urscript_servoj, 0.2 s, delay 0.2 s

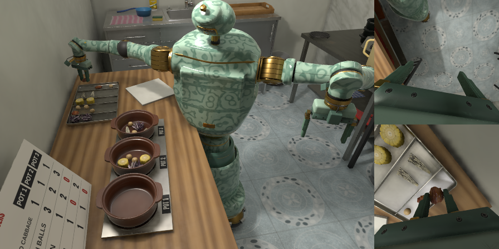R joints 115 127 -91 46 -137 107 -110, -48 -810 79, -1 -5 -100, -9 -99 5, 33. L joints 135 81 -99 113 159 -141 88, 400 421 253, 0 0 -100, 0 100 0, 110. Torso joints 245. Base. Camera 1152 184 794, -77 -23 -60, -28 96 -1
servoj([2.0007, 2.2107, -1.5911, 0.8052, -2.3937, 1.8713, -1.9127]) # right
rq_move(179) # right
servoj([2.3533, 1.4224, -1.7330, 1.9725, 2.7695, -2.4606, 1.5405]) # left
rq_move(0) # left
set_torso([0.245])
set_base([0.000, 0.000, 0.0000])

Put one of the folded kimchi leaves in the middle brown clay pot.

servoj([1.9113, 2.3478, -1.5078, 1.2786, -2.4241, 2.0317, -1.6952]) # right
rq_move(182) # right
servoj([2.3470, 1.4223, -1.7329, 1.9730, 2.7616, -2.4527, 1.5346]) # left
set_torso([0.246])
set_base([0.000, 0.000, 0.0004])
